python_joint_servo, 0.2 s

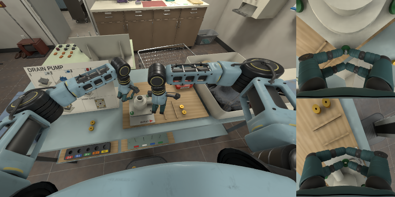R joints 87 36 -95 115 87 -94 -76, 381 -120 119, -7 -16 -99, -91 43 -1, 0, tips 19 -5 108, 19 7 108, -19 13 108, -19 -13 108. L joints 74 21 -80 83 74 -92 16, 500 52 91, 0 0 -100, -71 71 0, 9, tips 19 13 108, 19 -12 108, -19 -7 108, -19 6 108. Torso joints 713. Base. Head -9 54. Camera 126 -11 582, 57 -9 -82, -15 -99 0
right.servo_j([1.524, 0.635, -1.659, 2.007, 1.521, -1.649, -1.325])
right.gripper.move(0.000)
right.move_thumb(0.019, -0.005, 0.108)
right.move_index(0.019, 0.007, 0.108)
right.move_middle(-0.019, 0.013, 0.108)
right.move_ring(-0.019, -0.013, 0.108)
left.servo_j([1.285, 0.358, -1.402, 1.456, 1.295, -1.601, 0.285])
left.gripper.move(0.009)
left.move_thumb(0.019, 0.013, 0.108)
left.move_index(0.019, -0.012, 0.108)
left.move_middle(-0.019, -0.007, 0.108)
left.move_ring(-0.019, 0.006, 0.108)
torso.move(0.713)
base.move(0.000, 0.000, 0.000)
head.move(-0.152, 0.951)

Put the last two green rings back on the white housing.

right.servo_j([1.526, 0.589, -1.620, 1.982, 1.585, -1.673, -1.109])
right.move_thumb(0.019, -0.004, 0.107)
right.move_index(0.019, 0.004, 0.107)
right.move_middle(-0.019, 0.010, 0.106)
right.move_ring(-0.019, -0.010, 0.107)
left.servo_j([1.284, 0.358, -1.402, 1.456, 1.293, -1.599, 0.285])
left.gripper.move(0.000)
left.move_thumb(0.019, 0.011, 0.107)
left.move_index(0.019, -0.009, 0.105)
left.move_middle(-0.019, -0.004, 0.106)
left.move_ring(-0.019, 0.004, 0.106)
